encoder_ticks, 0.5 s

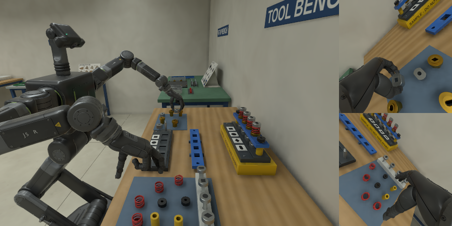R joints 88 85 -74 104 91 -64 3, 457 -422 1023, 0 0 -100, 96 30 0, 96, tips 15 -12 123, 23 106 124, 6 106 125, -10 40 66, -21 39 60. L joints -44 122 21 97 90 -24 31, 525 398 922, 0 0 -100, -99 10 0, 33, tips 15 -22 125, 24 -70 126, 6 -71 126, -10 -41 56, -22 -41 52. Torso joints 281. Base. Camera 591 -853 1359, -9 93 -35, 100 8 -4
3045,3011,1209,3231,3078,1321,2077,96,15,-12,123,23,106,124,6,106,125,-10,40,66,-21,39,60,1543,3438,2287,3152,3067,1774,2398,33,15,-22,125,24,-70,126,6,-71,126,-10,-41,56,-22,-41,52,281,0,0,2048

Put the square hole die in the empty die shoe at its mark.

3044,3011,1209,3231,3078,1321,2077,96,15,-12,123,23,106,124,6,106,125,-10,40,67,-21,39,60,1561,3463,2303,3217,3048,1775,2405,18,18,-57,113,22,-52,120,5,-53,119,-11,-43,56,-22,-42,51,281,0,0,2048
